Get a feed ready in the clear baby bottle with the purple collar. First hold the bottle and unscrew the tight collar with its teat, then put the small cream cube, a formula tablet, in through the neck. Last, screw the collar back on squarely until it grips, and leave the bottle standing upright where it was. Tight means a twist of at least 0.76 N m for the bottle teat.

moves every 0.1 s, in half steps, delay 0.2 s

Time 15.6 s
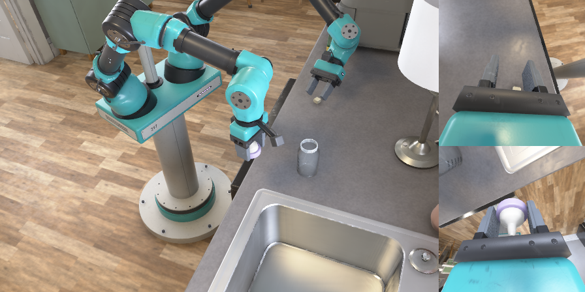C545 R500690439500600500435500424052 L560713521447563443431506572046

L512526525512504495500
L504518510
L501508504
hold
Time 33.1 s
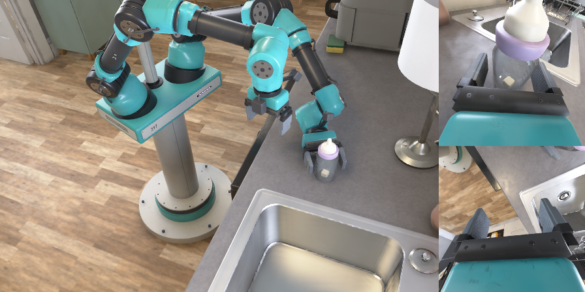C545 R515681454500600500576500435094 L555717443509511401400501491087

L499498523
L498490548500500500508
L495480575
L495472589
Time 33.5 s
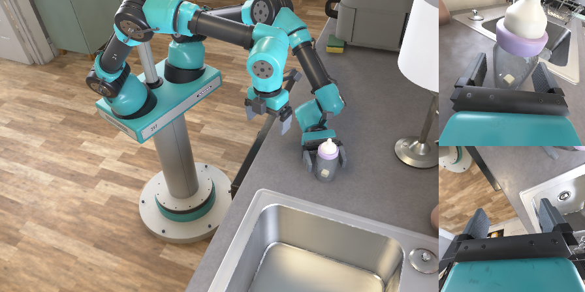C545 R515681454500600500576500435094 L554717445510511401400501491087

L493464587
L494462576
L495464559
L497472541
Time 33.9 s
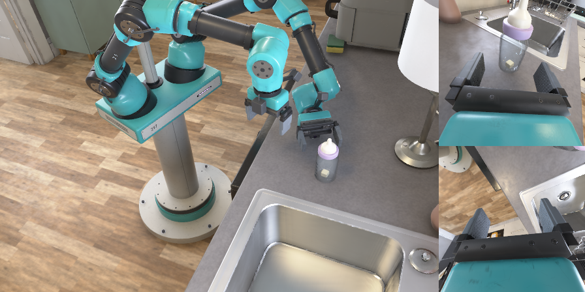C545 R515681454500600500576500435094 L553710465510511401400501490094

L496480525
L495490513
hold
L500500500
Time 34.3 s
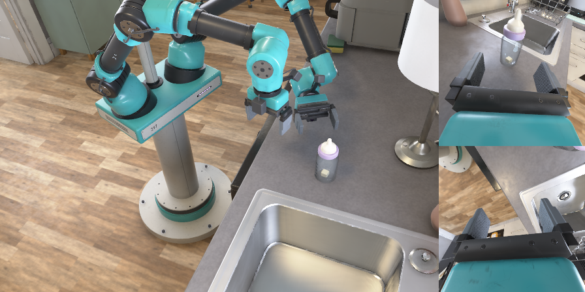C545 R515681454500600500576500435094 L552705473510511401400501490094

hold
hold
hold
hold
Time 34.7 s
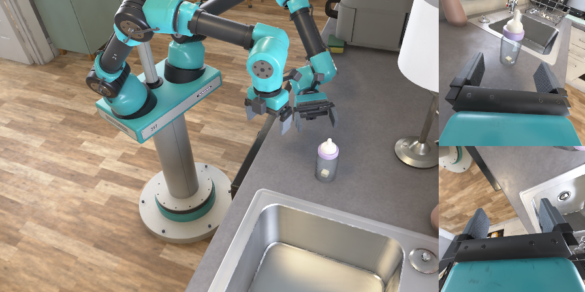C545 R515681454500600500576500435094 L552705473509511401400501491094

hold
hold
hold
hold
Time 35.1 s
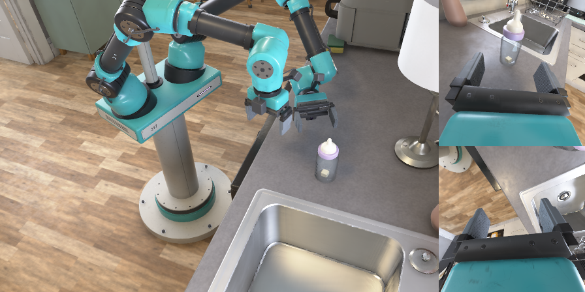C545 R515681454500600500576500435094 L552705473509511401400501491094

done
